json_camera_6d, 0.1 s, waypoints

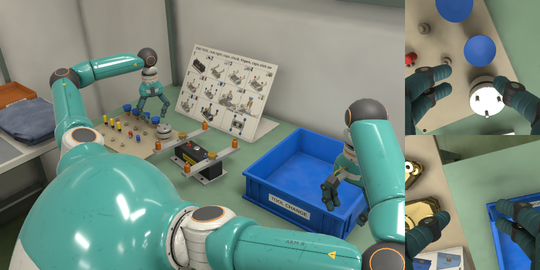R 318 167 835, 5 85 52, -61 -39 69, 51, tips 0 -34 145, 12 34 147, -12 34 147. L -188 -75 1481, 4 85 52, 95 -18 23, 46, tips 0 32 145, 12 -31 146, -12 -31 146. Camera 774, -4 -85 -52
{"right": {"position": [0.318, 0.167, 0.835], "rotation": [-0.790, 0.351, -0.503, -0.612, -0.386, 0.690], "gripper": 0.051, "thumb": [0.000, -0.034, 0.145], "index": [0.012, 0.034, 0.147], "middle": [-0.012, 0.034, 0.147]}, "left": {"position": [-0.188, -0.075, 1.481], "rotation": [-0.296, -0.485, 0.823, 0.954, -0.185, 0.234], "gripper": 0.046, "thumb": [0.000, 0.032, 0.145], "index": [0.012, -0.031, 0.146], "middle": [-0.012, -0.031, 0.146]}}

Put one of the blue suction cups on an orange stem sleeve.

{"right": {"position": [0.317, 0.167, 0.836], "rotation": [-0.790, 0.350, -0.503, -0.612, -0.386, 0.690], "gripper": 0.051, "thumb": [0.000, -0.034, 0.145], "index": [0.012, 0.034, 0.147], "middle": [-0.012, 0.034, 0.146]}, "left": {"position": [-0.189, -0.080, 1.496], "rotation": [-0.349, -0.481, 0.804, 0.937, -0.212, 0.279], "gripper": 0.046, "thumb": [0.000, 0.032, 0.145], "index": [0.012, -0.032, 0.146], "middle": [-0.012, -0.031, 0.146]}}
